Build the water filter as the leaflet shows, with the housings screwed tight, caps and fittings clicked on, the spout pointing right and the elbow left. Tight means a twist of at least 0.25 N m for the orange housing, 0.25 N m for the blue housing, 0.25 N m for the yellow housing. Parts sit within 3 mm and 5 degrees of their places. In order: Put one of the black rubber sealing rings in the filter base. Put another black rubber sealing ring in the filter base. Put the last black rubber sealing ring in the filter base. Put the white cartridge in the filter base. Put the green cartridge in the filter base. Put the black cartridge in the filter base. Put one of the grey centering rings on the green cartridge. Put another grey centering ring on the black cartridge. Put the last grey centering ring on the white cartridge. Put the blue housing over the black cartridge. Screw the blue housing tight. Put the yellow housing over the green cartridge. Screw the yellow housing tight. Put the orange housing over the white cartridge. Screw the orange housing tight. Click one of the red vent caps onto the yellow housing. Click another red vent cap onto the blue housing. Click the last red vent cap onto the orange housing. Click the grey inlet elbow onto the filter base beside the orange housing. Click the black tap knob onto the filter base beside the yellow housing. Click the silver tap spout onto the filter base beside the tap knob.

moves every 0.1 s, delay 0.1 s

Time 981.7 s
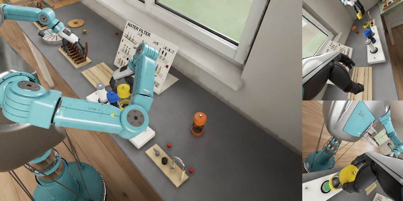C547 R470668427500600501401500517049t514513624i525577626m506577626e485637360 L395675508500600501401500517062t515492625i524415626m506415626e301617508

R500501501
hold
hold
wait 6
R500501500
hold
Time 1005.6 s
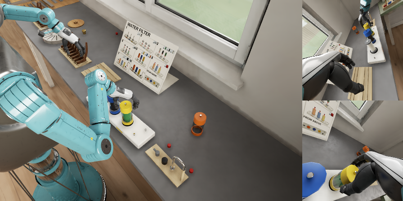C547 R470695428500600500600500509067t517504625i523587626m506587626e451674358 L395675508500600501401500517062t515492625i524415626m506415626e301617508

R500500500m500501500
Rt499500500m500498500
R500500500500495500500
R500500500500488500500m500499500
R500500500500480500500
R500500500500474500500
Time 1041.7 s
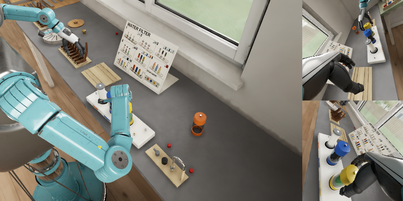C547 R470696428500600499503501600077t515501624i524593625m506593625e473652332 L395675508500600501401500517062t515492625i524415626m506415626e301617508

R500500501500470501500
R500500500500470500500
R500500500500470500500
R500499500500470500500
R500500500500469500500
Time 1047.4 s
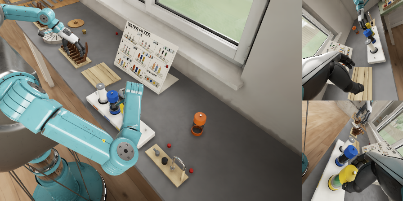C547 R470695428500600500463500593050t515513625i525577626m506577625e477648335 L395675508500600501401500517062t515492625i524415626m506415626e301617508

R499503500500518500500
R499502500500518500500
R499502499500518500500
R499503500500518500500
R499502500500518500500
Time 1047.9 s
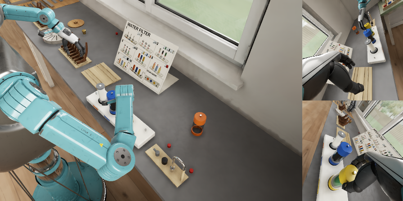C547 R470695428501600500498500600049t515513625i525577626m506577625e474650332 L395675508500600501401500517062t515492625i524415626m506415626e301617508

R499502500500517501500t505528494i497486497
R499502500500517501500
R499502500500518500500
R499502500500518500500
R499502500500518500500
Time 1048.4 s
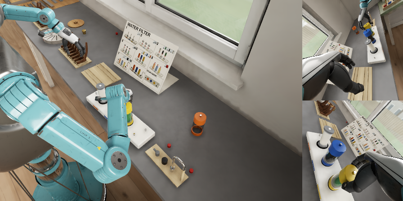C547 R470696428500600500529499596049t517513624i524578625m506577625e470655332 L395675508500600501401500517062t515492625i524415626m506415626e301617508

R499502500500518500500
R498502500500518500500
R498502500500518500500
R498503500500518500500t502528495
R499502500499514500500
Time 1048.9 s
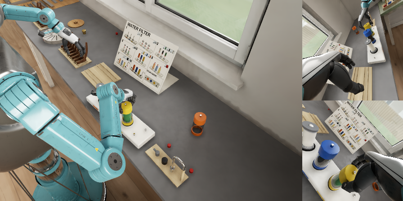C547 R471696428501600501558499581049t517513624i523578625m506577625e465662336 L395675508500600501401500517062t515492625i524415626m506415626e301617508

R499502500499507500500
hold
hold
R499503500500502500500
R499503500500503500500
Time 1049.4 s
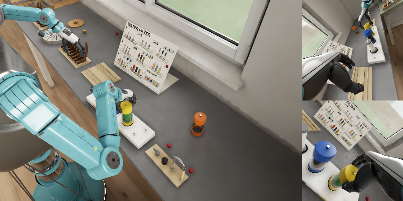C547 R471696428501600500568499573049t516513624i523578625m506577625e463664338 L395675508500600501401500517062t515492625i524415626m506415626e301617508

R499502500500504500500
R499503500500504500500
R499503500500504500500
R499502500500504500500
R499503500499505500500t502528495
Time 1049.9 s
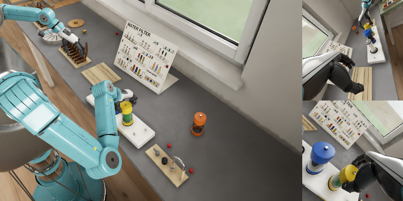C547 R471696428501600500573499569049t516513624i523578625m506577625e462666340 L395675508500600501401500517062t515492625i524415626m506415626e301617508

R499503500499505500500
R499502500500504500500
R499502500500504500500
R499502500500504500500
R499502500500504500500
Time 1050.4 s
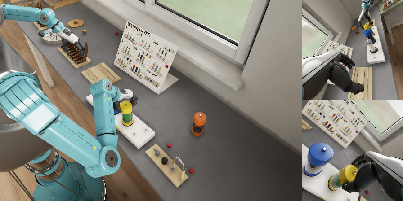C547 R470696428501600500577499563049t516513624i523578625m506577625e460667342 L395675508500600501401500517062t515492625i524415626m506415626e301617508

R499503500500504500500
R499503500500504500500
R499502500500504500500
R499502500499504500500
R499502500499505500500
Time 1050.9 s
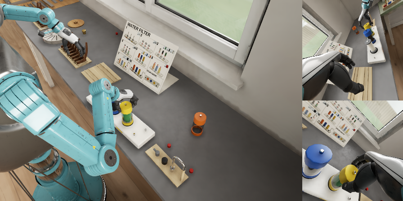C547 R470696428501600500582499557049t515513624i523578625m506577625e459669343 L395675508500600501401500517062t515492625i524415626m506415626e301617508

R499502500500505500500
R499502500500504500500
R499502500500504500500
R499502500500504500500
R499502500500504500500
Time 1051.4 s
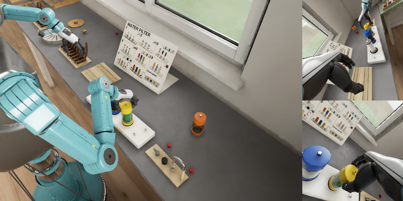C547 R470696428501600500586499550049t515513624i523578625m506577625e457670345 L395675508500600501401500517062t515492625i524415626m506415626e301617508

R499502500500505500500
R499502500499505500500
R499502500499504500500
R499502500500504500500
R499502500500504500500
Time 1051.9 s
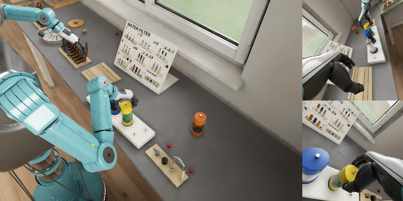C547 R470696428501600500590499543049t515513624i523578625m506577625e456671348 L395675508500600501401500517062t515492625i524415626m506415626e301617508

R499502500500505500500
R499502500500505500500
R499502500500504500500
R499502499499504500500
R499502499499505500500
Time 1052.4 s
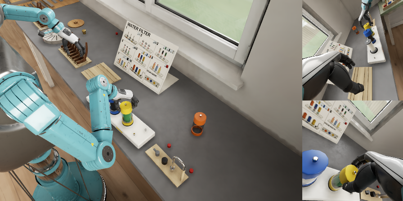C547 R470696428501600500593499537049t514513624i524578625m506578625e455672349 L395675508500600501401500517062t515492625i524415626m506415626e301617508

R499502500500505500500
R499502499500504500500
R499502499500504500500
R499502499499505500500t506528494m500486496
R499502500499505500500
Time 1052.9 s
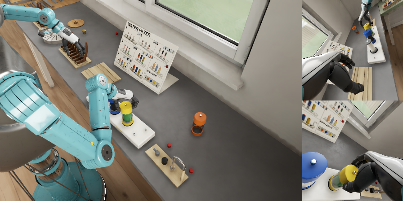C547 R470696428501600500595499531049t514513624i524578625m506578625e453673351 L395675508500600501401500517062t515492625i524415626m506415626e301617508

R499502500500505501500e500500504
R499502499500505501500
R499502499500505500500
hold
R499502500499502500500
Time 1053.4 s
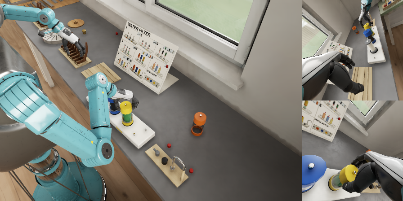C547 R470696428501600500598499522049t514513624i524578625m506578625e453673353 L395675508500600501401500517062t515492625i524415626m506415626e301617508

R499502500499502500500
R499502499499503500500
Rt507528495
R499502499500502501500
R499502499500502501500
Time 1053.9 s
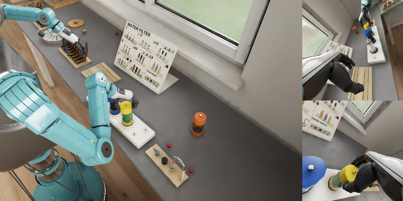C547 R470696428501600500598499519049t514513624i524578625m507578625e452673354 L395675508500600501401500517062t515492625i524415626m506415626e301617508

R499502500500503500500
hold
R499502500499502500500t508528494
R499502499499502500500
hold
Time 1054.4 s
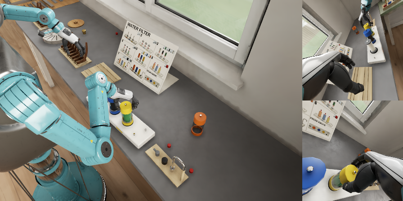C547 R470696428501600500598499517049t514513624i524578625m507578625e452674355 L395675508500600501401500517062t515492625i524415626m506415626e301617508

R499502500500503500500
hold
R499502500500503501500
hold
R499502500499502500500
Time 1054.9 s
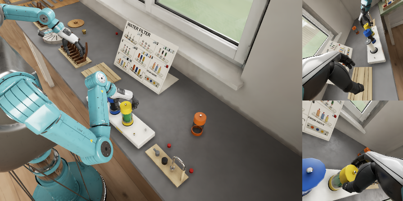C547 R470696428501600500599499515049t514513624i524578625m507578625e452674356 L395675508500600501401500517062t515492625i524415626m506415626e301617508

R499502500499503500500t509528494m499486496
hold
R499502500500503500500
R500500500500500500500
hold
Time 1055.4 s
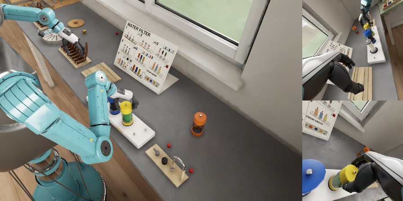C547 R470696428501600500599499512049t514513624i524578625m506578625e451674356 L395675508500600501401500517062t515492625i524415626m506415626e301617508

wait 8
Rt508525495i498487498m499487497
Rt504512499i499494499m500494499
Rt500499500i500501500m501500500
Rm500501500
Rt500499500i500502500m500502500
Rt501499500i500502500m500502500
Rt501497500i500504500m500504500
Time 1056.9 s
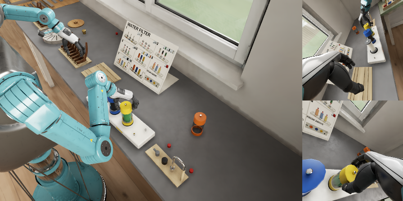C547 R470696428501600500599499513054t514511624i524580625m506580625e451674356 L395675508500600501401500517062t515492625i524415626m506415626e301617508

Rt501492500i500509500m500509500
Rt500489500i500512500m500512500
Rt500492500
hold
hold
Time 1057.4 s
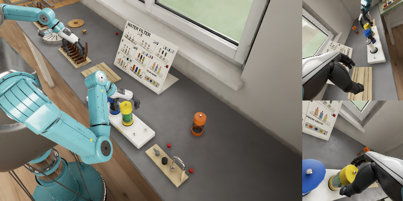C547 R470696428501600500599499513078t515500624i524593625m506593625e451674356 L395675508500600501401500517062t515492625i524415626m506415626e301617508

hold
Ri499500500
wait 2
R499488502e495502507
R499474503501499500500e461516522
R501462501e433521539
R505460496499500500500e434512549
R518466495498499499500e473499538
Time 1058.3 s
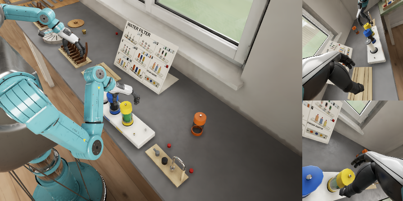C547 R470686429500600501599500514078t515500624i523593625m506593625e437679365 L395675508500600501401500517062t515492625i524415626m506415626e301617508

R533478495498497499500
R544490495499495499500
R547498496500494500500
R546501496501494500500
R547503496501494499500e535491484
